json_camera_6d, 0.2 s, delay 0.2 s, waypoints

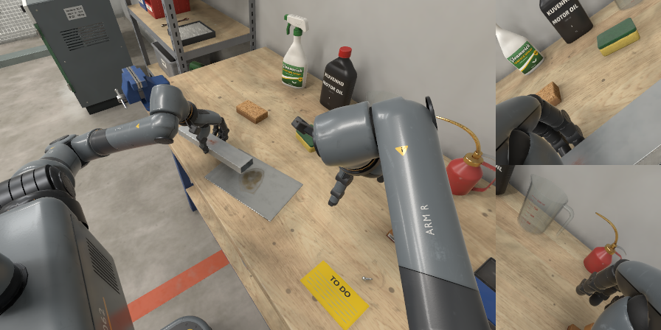R 213 42 545, 4 69 73, 85 -41 34, 96, tips 17 -13 122, 29 106 124, 6 107 125, -18 107 121. L -102 -67 841, 4 68 73, -67 56 -49, 47, tips 17 -13 124, 26 -76 125, 6 -76 125, -15 -76 121. Camera 1535, -4 -68 -73
{"right": {"position": [0.213, 0.042, 0.545], "rotation": [-0.530, -0.601, 0.598, 0.847, -0.411, 0.337], "gripper": 0.096, "thumb": [0.017, -0.013, 0.122], "index": [0.029, 0.106, 0.124], "middle": [0.006, 0.107, 0.125], "ring": [-0.018, 0.107, 0.121]}, "left": {"position": [-0.102, -0.067, 0.841], "rotation": [0.741, 0.466, -0.483, -0.670, 0.560, -0.487], "gripper": 0.047, "thumb": [0.017, -0.013, 0.124], "index": [0.026, -0.076, 0.125], "middle": [0.006, -0.076, 0.125], "ring": [-0.015, -0.076, 0.121]}}

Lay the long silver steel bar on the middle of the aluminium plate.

{"right": {"position": [0.213, 0.042, 0.544], "rotation": [-0.530, -0.602, 0.597, 0.847, -0.411, 0.337], "gripper": 0.096, "thumb": [0.017, -0.013, 0.122], "index": [0.029, 0.106, 0.124], "middle": [0.006, 0.107, 0.125], "ring": [-0.018, 0.107, 0.121]}, "left": {"position": [-0.028, -0.022, 0.795], "rotation": [0.705, 0.491, -0.512, -0.707, 0.540, -0.457], "gripper": 0.032, "thumb": [0.018, -0.031, 0.122], "index": [0.026, -0.067, 0.123], "middle": [0.006, -0.070, 0.123], "ring": [-0.015, -0.073, 0.121]}}
